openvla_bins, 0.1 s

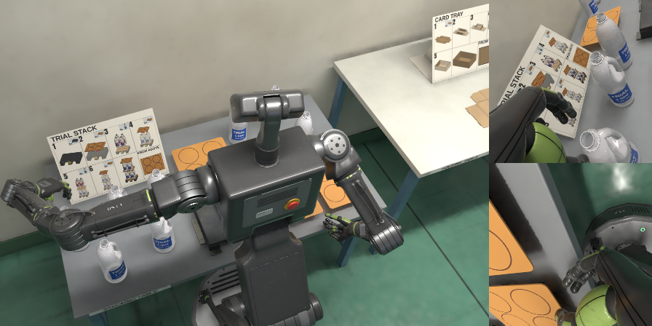R 329 221 1895, -80 -41 43, 7 65 76, 29, tips 15 25 124, 24 69 125, 7 69 125, -10 40 66, -21 39 60. L -630 137 1635, -4 61 79, -45 70 -56, 51, tips 15 -14 124, 24 -80 126, 6 -80 125, -10 -40 66, -21 -39 60. Base. Camera 1684, 4 -61 -79

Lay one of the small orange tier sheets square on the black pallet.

125 129 130 126 130 129 78 128 128 128 128 128 128 128 128 128 128 128 128 128 128 128 128 128 128 128 128 128 136 128 128 128 128 128 128 128 128 128 128 128 128 128 128 128 128 128 128
